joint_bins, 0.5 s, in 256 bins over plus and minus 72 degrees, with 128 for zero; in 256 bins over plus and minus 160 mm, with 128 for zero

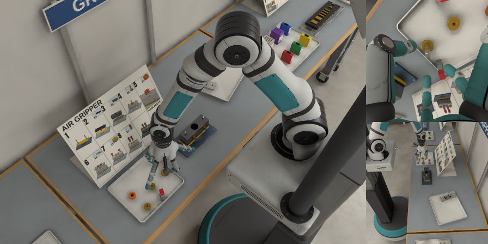R joints -35 33 124 1 22 39, 400 244 96, 0 0 -100, 100 -7 0, 63, tips 0 -40 146, 113 -36 129, 24 32 146, -23 32 146, -112 -37 130. Torso joints 830. Base. Camera -55 656 1217, 38 -44 -81, -74 -67 1

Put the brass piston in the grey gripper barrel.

128 137 126 128 120 128 64 128 139 128 128 128 128 121 119 128 135 119 128 128 128 128 128 128 128 128
